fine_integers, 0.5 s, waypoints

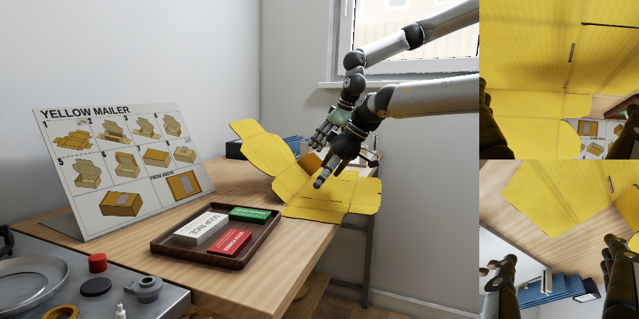R 612 -267 941, 32 -16 -94, 63 77 8, 126, tips 0 -76 145, 23 74 146, 0 74 147, -23 74 147. L 612 79 895, 52 -5 -86, 11 99 1, 126, tips 0 103 125, 23 -102 129, 0 -101 130, -23 -103 128. Base. Camera 549 1008 1138, 30 -93 -20, -95 -31 -1
61195,-26671,94090,9472,26156,-606,12610,0,-7568,14478,2303,7436,14640,0,7369,14672,-2303,7420,14673,61240,7927,89519,1415,25941,-285,12610,0,10280,12495,2303,-10158,12903,0,-10082,12957,-2303,-10252,12838,0,0,0

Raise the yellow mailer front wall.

64280,-26950,87678,9688,25762,-1016,12610,0,-7586,14470,2303,7380,14640,0,7360,14675,-2303,7379,14637,67453,9949,86985,4590,28264,-1548,12610,0,10273,12507,2303,-10337,12831,0,-10235,12817,-2303,-10238,12791,-5,16,1
